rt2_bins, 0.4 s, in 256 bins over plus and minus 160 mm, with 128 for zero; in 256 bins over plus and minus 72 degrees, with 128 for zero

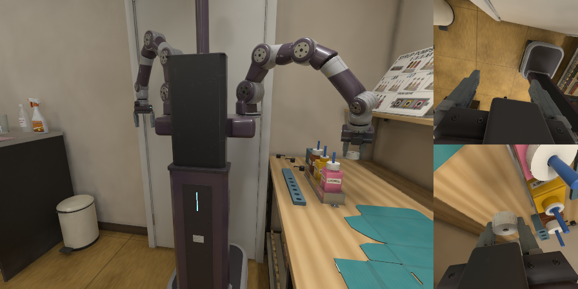R -48 -604 173, 44 -16 -88, 32 95 -1, 42. L 197 442 231, 0 0 -100, 0 -100 0, 94. Base. Camera -907 -223 394, 95 19 -23, 19 -98 -1

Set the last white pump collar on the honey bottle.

0 133 188 166 128 128 152 174 128 128 128 128 128 128 0 128 128 128
